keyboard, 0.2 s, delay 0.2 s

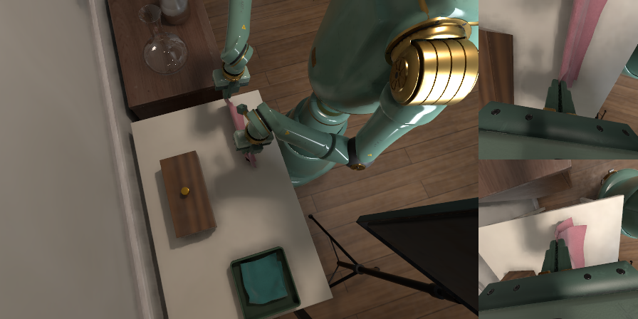R -40 812 476, -17 98 -4, 94 17 28, 3. L 25 812 271, -19 98 -6, 94 20 26, 3. Base. Camera 1738, 0 96 28, 100 0 0

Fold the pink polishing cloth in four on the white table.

R> a12 f12 s4 j1 L> a13 f11 s4 l1
